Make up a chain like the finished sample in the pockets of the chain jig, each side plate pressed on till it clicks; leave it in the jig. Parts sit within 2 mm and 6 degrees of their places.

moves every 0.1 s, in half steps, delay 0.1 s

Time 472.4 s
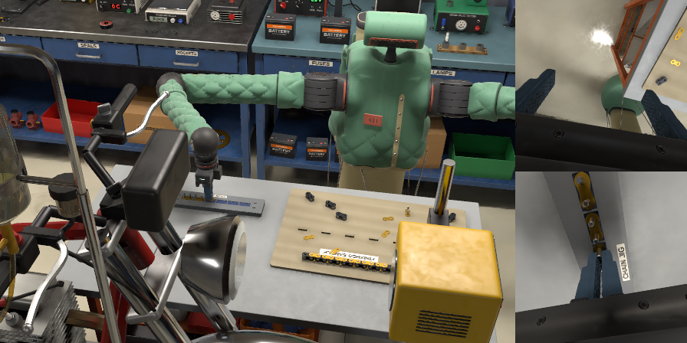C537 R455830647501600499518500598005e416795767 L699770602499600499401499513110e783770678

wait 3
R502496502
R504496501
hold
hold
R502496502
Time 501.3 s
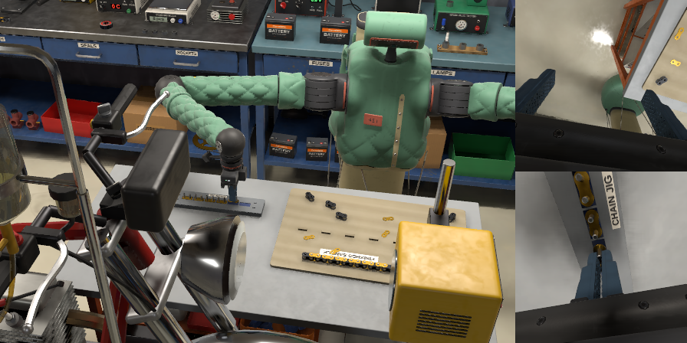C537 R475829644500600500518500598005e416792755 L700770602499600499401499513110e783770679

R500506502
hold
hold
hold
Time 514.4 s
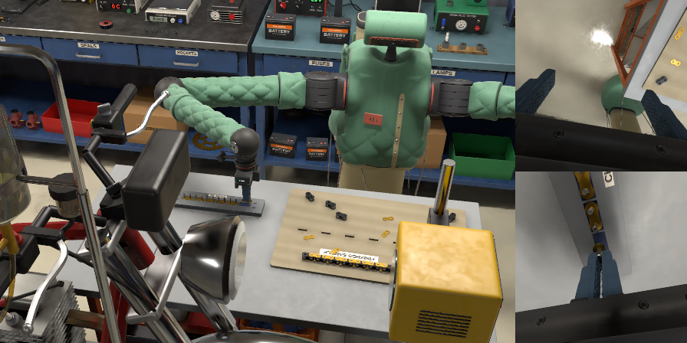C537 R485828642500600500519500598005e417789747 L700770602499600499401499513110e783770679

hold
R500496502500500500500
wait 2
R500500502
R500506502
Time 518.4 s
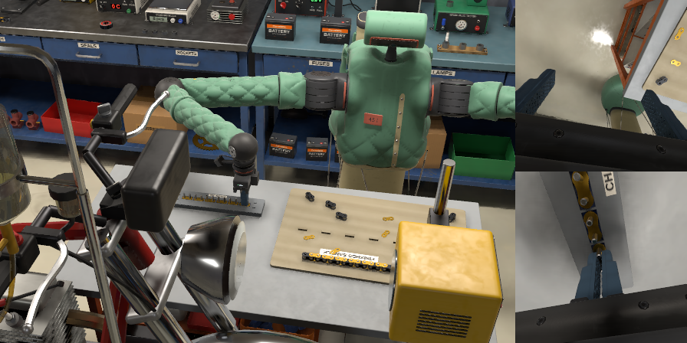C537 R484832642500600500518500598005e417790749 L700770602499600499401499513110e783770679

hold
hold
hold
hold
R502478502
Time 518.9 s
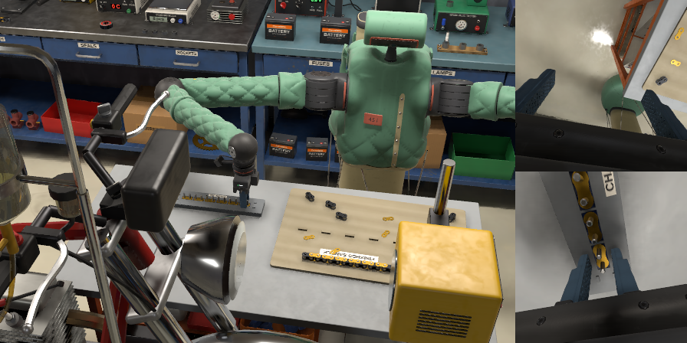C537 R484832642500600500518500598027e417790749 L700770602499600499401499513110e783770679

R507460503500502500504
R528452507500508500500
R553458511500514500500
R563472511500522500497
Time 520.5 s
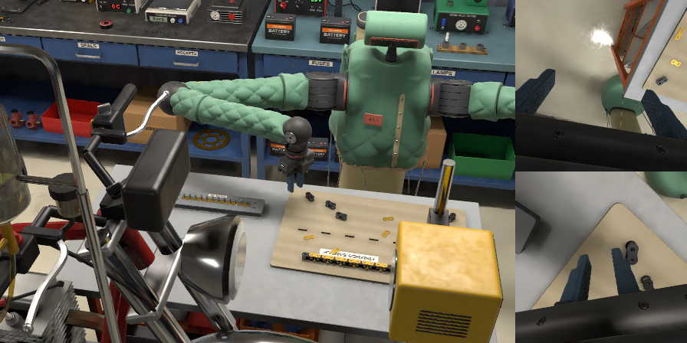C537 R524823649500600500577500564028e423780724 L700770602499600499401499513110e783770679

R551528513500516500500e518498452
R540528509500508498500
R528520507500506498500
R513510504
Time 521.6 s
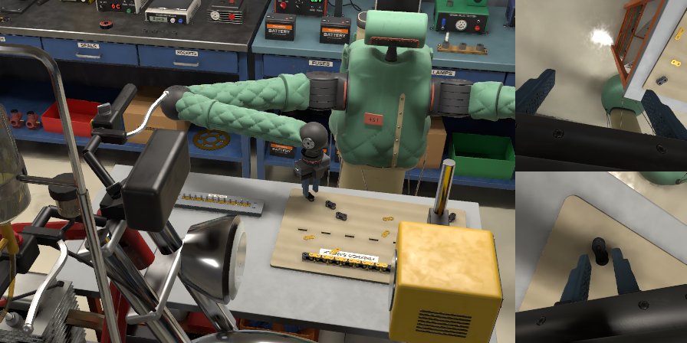C537 R537829651500600500585500553028e427779714 L700771602499600499401499513110e783770679

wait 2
R498502502
R498506502
R498510502
R498512502
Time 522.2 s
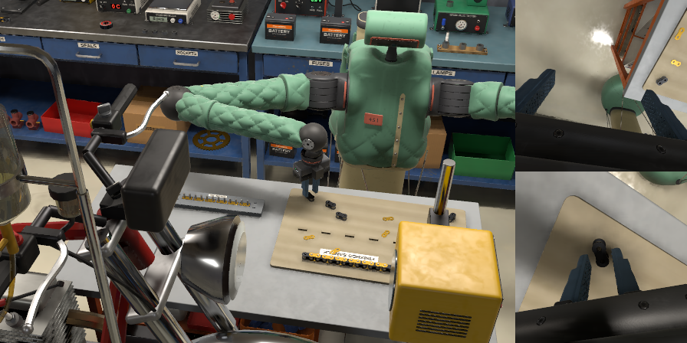C537 R536830652501600500585500553028e427779714 L700771602499600499401499513110e783770679

R498514502
R498514502
R498510502
R500506502
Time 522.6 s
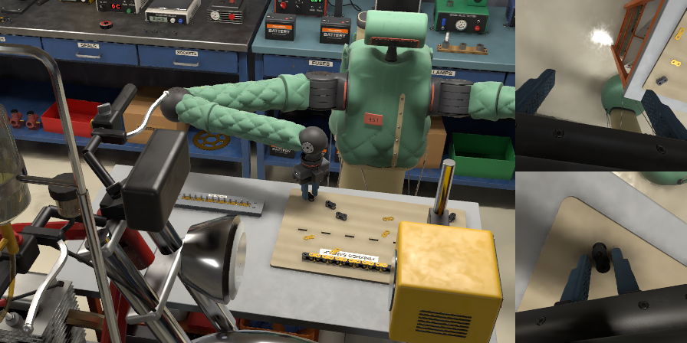C537 R536833652500600500585500553028e427781714 L700771602499600499401499513110e783770679

hold
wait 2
R498498502500500500472
hold
hold
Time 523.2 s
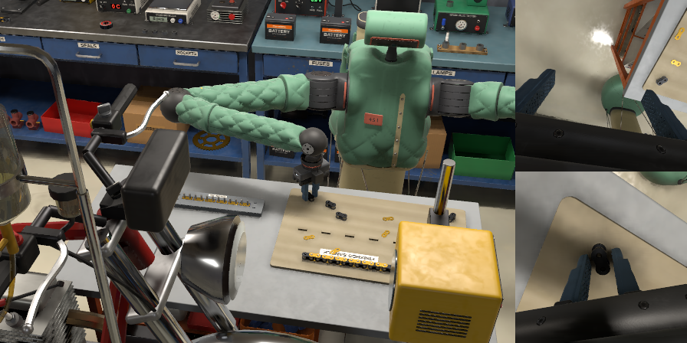C537 R536834652500600500585500553028e427781714 L700771602499600499401499513110e783770679

hold
hold
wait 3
R498478500
R496458501
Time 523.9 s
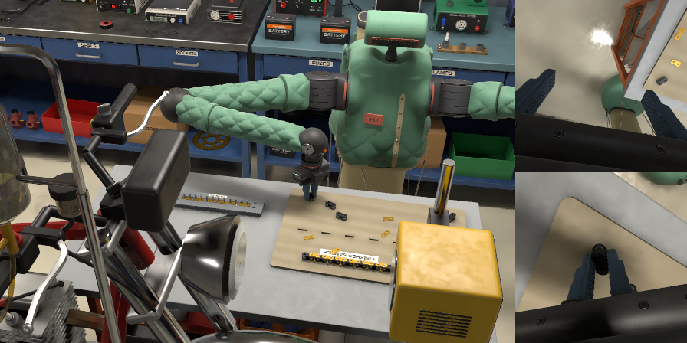C537 R536834652500600500585500553017e427781714 L700771602499600499401499513110e783770679

R480438502500494500500e497480515
R458432503500490500500
R432448504500484500500
R416474505500480500500
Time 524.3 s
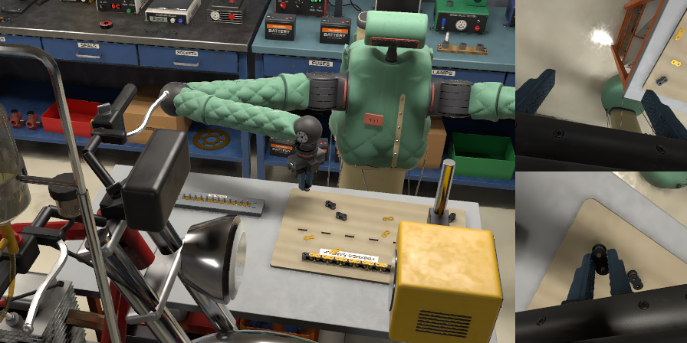C537 R531822652501600500582499557017e426778719 L700771602499600499401499513110e783770679

R405490503500478500500
R405496501500478500500e478522571
R405500501500478500500
R407498502498478502500
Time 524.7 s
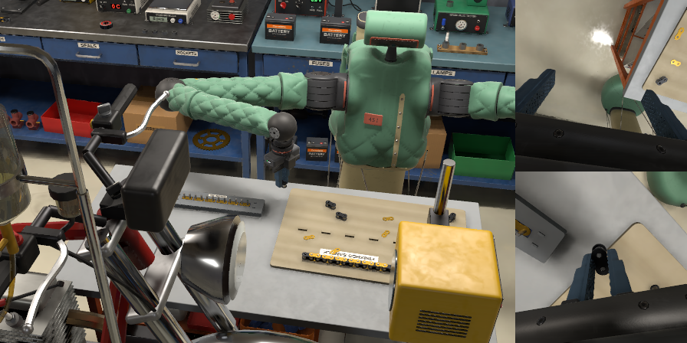C537 R511820651501600500572499570017e420783735 L700770602499600499401499513110e783770679

R409498504498478502500
R407498502500480502500
R405500501500478500500
R405498501500478500500
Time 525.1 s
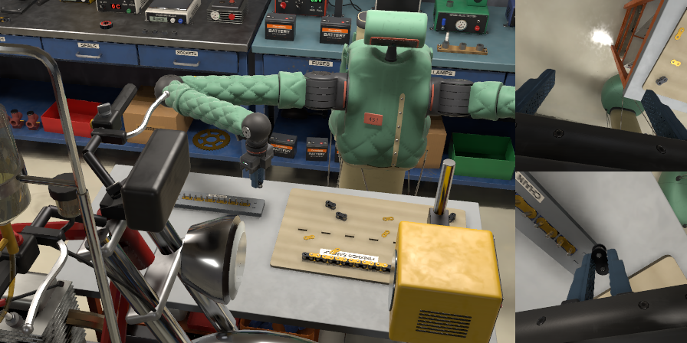C537 R491820652501600500560499580017e417788750 L700770602499600499401499513110e783770679

R407496502500478500500
R407498504500478502500
R407498504498478502500
R405498503498478502500
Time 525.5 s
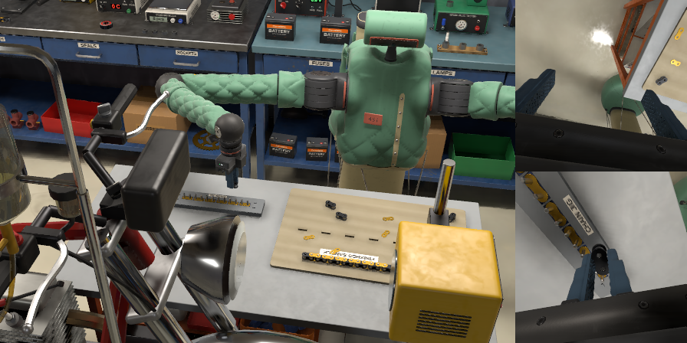C537 R472821652501600500546499589017e416792761 L700770602499600499401499513110e783770679

R403496503500478500500
R405498503500478500500
R407498502500478502500
R411500502500478502500
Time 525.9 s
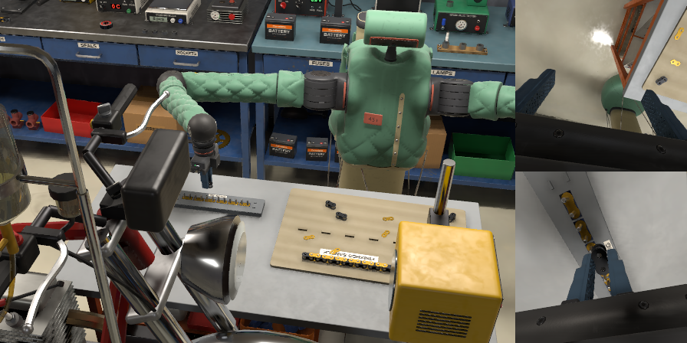C537 R452821652501600500531499595017e416795769 L699770602499600499401499513110e783770679

R419510500500482502500
R431520500498486502500
R449520501498490500500
R468516504
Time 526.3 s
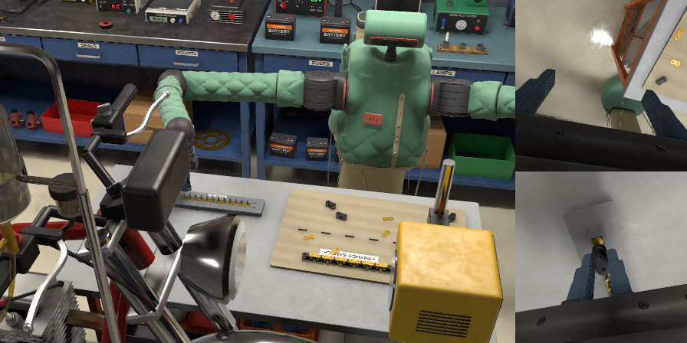C537 R437823652501600501520499598017e416796774 L699770602499600499401499513110e783770679

R486508502
R498500502500500502500
hold
hold
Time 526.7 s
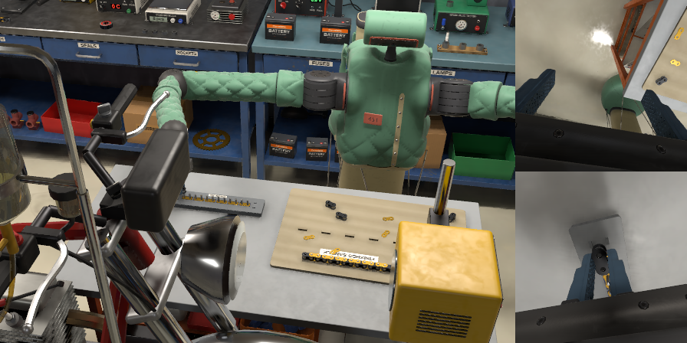C537 R432826652501600500518500598017e416796775 L699770602499600499401499513110e783770679

hold
hold
R502494502
R504494501
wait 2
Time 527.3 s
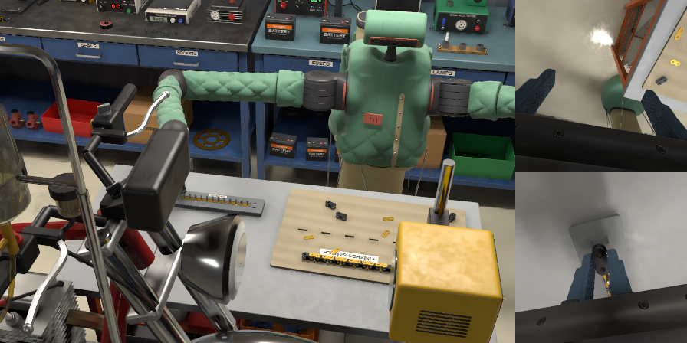C537 R432826652500600500518500598017e416796775 L699770602499600499401499513110e783770679

hold
R502498502
hold
R502500502
R502500502
hold
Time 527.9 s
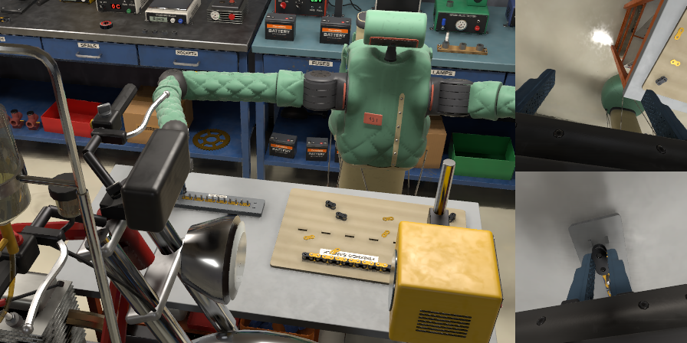C537 R432826652500600500518499598017e416796775 L699770602499600499401499513110e783770679

hold
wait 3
R500496500
R500498500
R502498502
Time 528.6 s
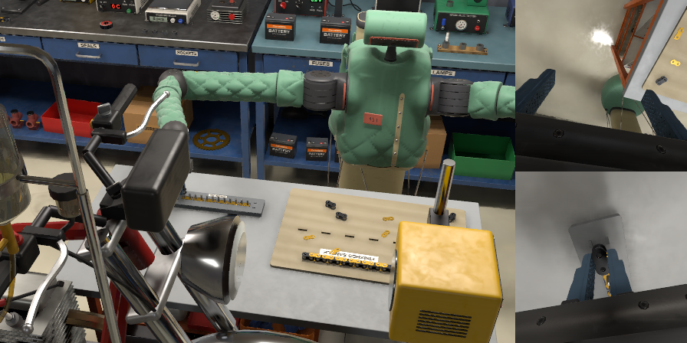C537 R432827652501600500518499598017e416796775 L699770602499600499401499513110e783770679

R502498502
R502498502
R502500502
R502502502
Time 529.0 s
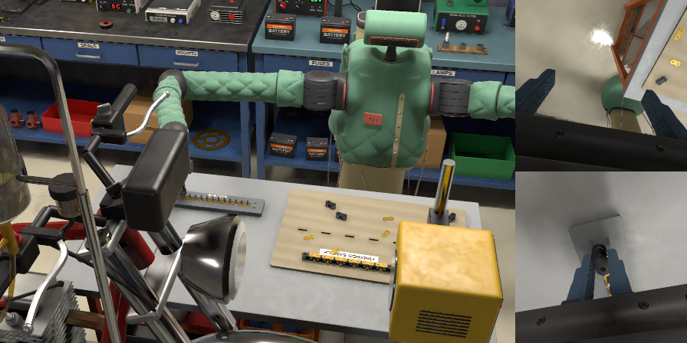C537 R432827652500600500518500598017e416796775 L699770602499600499401499513110e783770679

R502502502
R502502502
R502502502
R502504502
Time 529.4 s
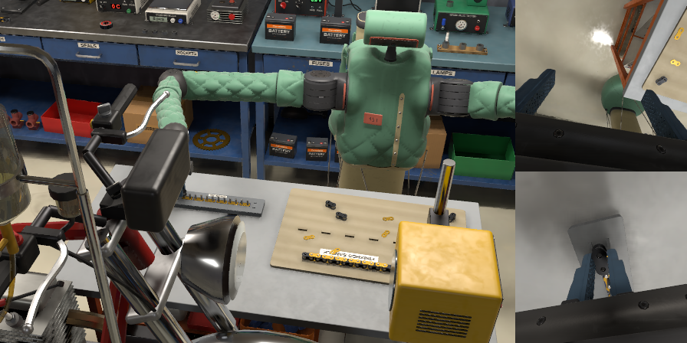C537 R432829652500600500518500598017e416796775 L699770602499600499401499513110e783770679

R502504502
R502502502
R503502504
R503502504
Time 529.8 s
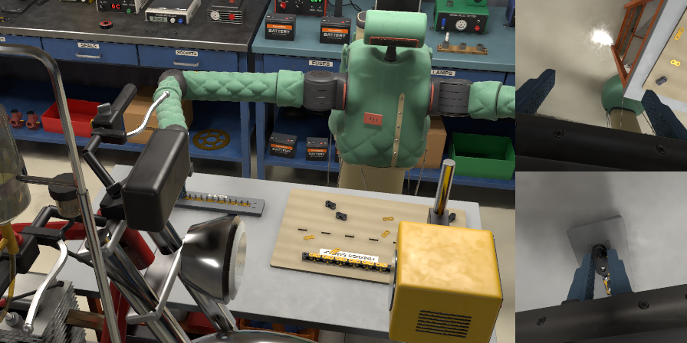C537 R432830652500600500518500598017e416797775 L699770602499600499401499513110e783770679

R502504502
R502502500
R502502502
R502500502
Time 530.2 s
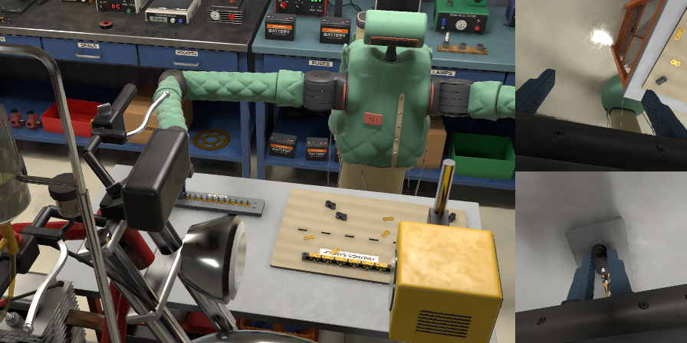C537 R432831652501600500518499598017e416797776 L699770602499600499401499513110e783770679

R502500502
hold
hold
R502498502500500500515
R502498502500500500511
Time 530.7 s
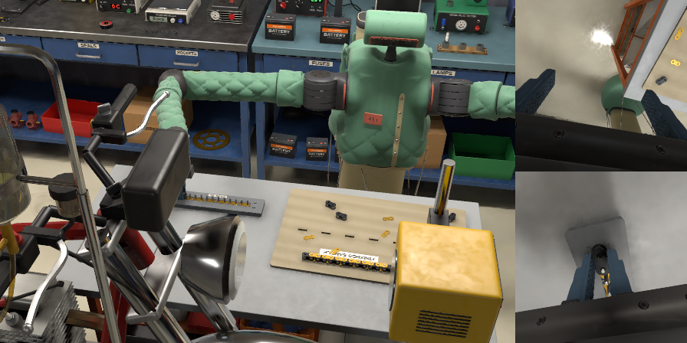C537 R432832652500600500518500598017e416797776 L699770602499600499401499513110e783770679

hold
hold
hold
hold
R502476502
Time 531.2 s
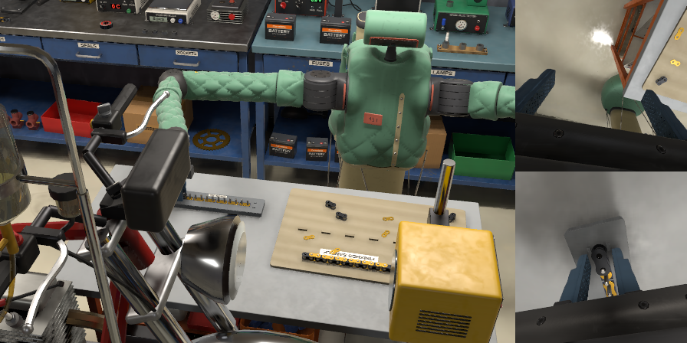C537 R432832652500600501518499598028e416797776 L699770602499600499401499513110e783770679

R506456501
R534448498498504500500
R564454497500508500500
R584472495500510500500
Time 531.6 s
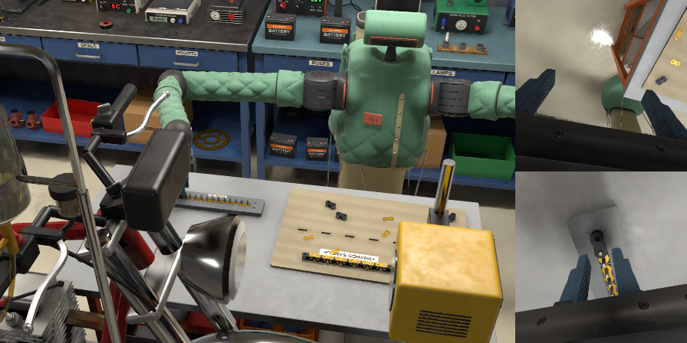C537 R437825651500600500520500598028e416796774 L699770602499600499401499513110e783770679

R594488493500510500500
R598496493500512500500
R598496493500512500500
R598496493500512500500
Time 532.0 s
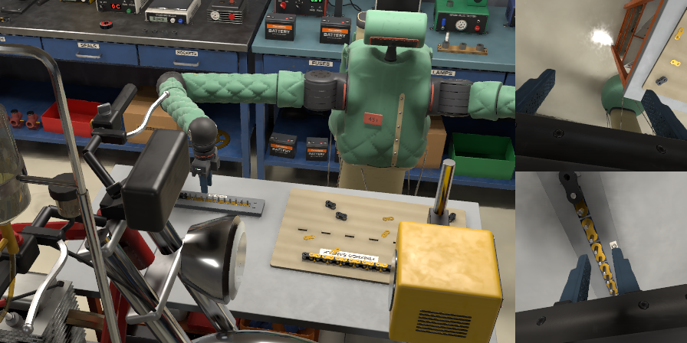C537 R456822650500600500528500596028e416795768 L699770602499600499401499513110e783770679

R601496494500512498500
R603498494500512498500e504484440
R599498495500510500500
R598496493500510500500
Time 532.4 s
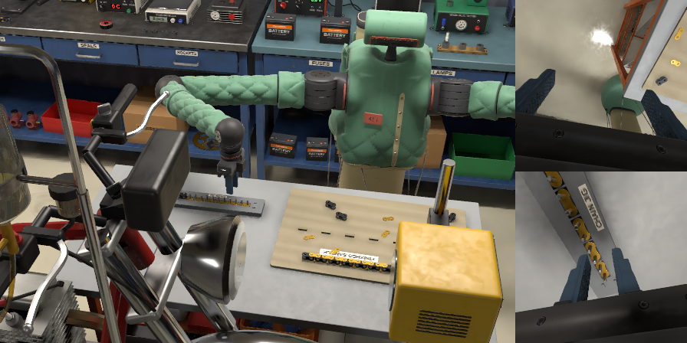C537 R477822648500600500536500593028e416793758 L699770602499600499401499513110e783770679

R599496495500512498500
R599496495500512498500e511486425
R599496495500512500500e514484418
R596496493500510500500e517482416
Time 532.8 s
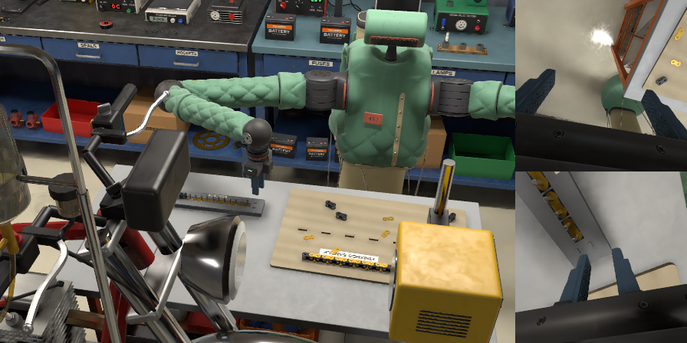C537 R497822646500600500544500590028e418790744 L700770602499600499401499513110e783769679

R598498493500510498500e521484413
R596498493500512498500e525484412
R599496495500512498500e530482407
R599496495500512500500e534482405
